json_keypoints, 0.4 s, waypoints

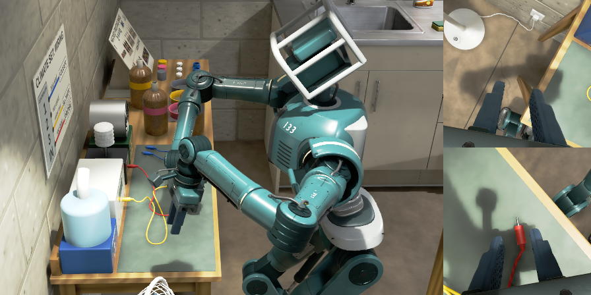R 377 -119 54, -22 -45 -86, -90 44 -1, 30. L 425 291 250, 25 7 -97, 26 -97 0, 30. Base. Camera 378 1468 1162, -5 -86 -51, -100 4 2
{"right": {"points": [402.9, -64.3, 157.5, 399.6, -129.8, 53.9, 354.3, -107.6, 53.6]}, "left": {"points": [394.9, 282.6, 366.3, 431.4, 266.6, 250.4, 418.6, 315.1, 250.5]}, "base": [0.0, 0.0, 0.000]}

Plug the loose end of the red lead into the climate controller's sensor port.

{"right": {"points": [401.9, -65.7, 152.4, 396.3, -129.7, 48.5, 355.5, -109.8, 48.3]}, "left": {"points": [394.9, 282.6, 366.3, 431.4, 266.6, 250.3, 418.5, 315.1, 250.5]}, "base": [0.2, 0.0, 0.000]}
